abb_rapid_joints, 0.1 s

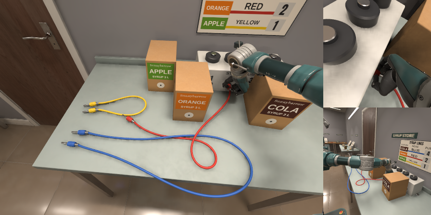R joints 91 39 -106 68 -105 75 -51, 689 -267 897, 24 34 -91, 3 -94 -34, 5, tips 18 34 107, 18 63 108, 6 45 63, -10 43 56, -22 41 51. Torso joints 682. Base. Head 5 50. Camera 132 3 1399, 64 6 -77, 9 -100 0
MoveAbsJ [91.3,38.7,-106.0,68.3,-105.4,74.7,-50.5], vmax, fine, tool0;
g_MoveTo 5.0;
Set_thumb [18.4,33.6,106.5];
Set_index [18.0,62.9,108.4];
Set_middle [6.3,44.5,62.9];
Set_ring [-10.0,43.4,55.6];
Set_little [-21.8,41.4,50.7];
Set_torso [681.9];
Set_base [0.0,0.0,0.0];
Set_head [5.1,50.1];

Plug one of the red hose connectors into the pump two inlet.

MoveAbsJ [92.9,40.6,-105.9,71.2,-105.5,76.2,-50.3], vmax, fine, tool0;
g_MoveTo 7.4;
Set_thumb [18.3,32.5,106.2];
Set_index [17.1,64.8,107.4];
Set_middle [6.3,44.6,62.9];
Set_ring [-10.2,43.7,55.4];
Set_little [-21.4,41.4,50.7];
Set_base [0.1,0.0,0.0];
